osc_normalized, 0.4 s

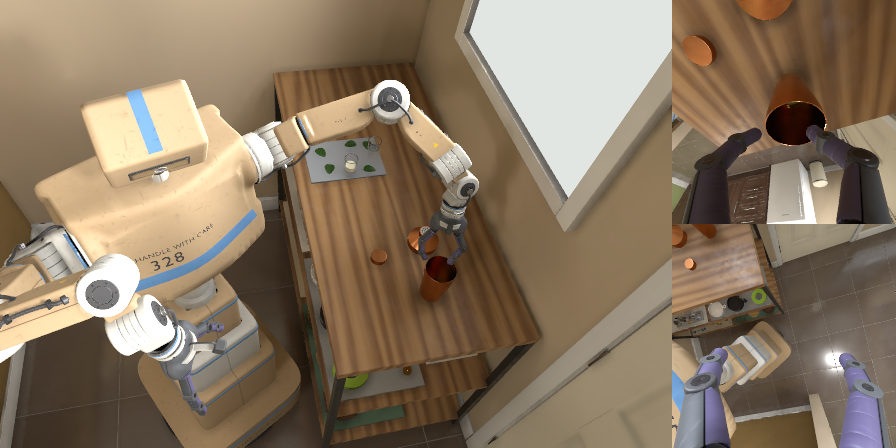R 387 -127 1271, 11 28 -95, 70 -70 -13, 126, tips 0 -74 146, 0 74 147. L 421 526 1039, 21 -25 -94, 77 64 0, 52, tips 0 34 146, 0 -34 146. Base. Camera 747 -218 2182, -41 42 -81, 65 76 7

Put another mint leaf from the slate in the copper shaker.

[-0.006, 0.001, 0.002, 0.000, 0.000, 0.000, -1.00, 0.000, 0.000, 0.000, 0.000, 0.000, 0.000, -0.590, 0.098, 0.013, 0.069, 0.145, 0.217, 0.18, 0.000, 0.000, 0.000, 0.000, 0.000, 0.000, 0.000, 0.000, 0.000]
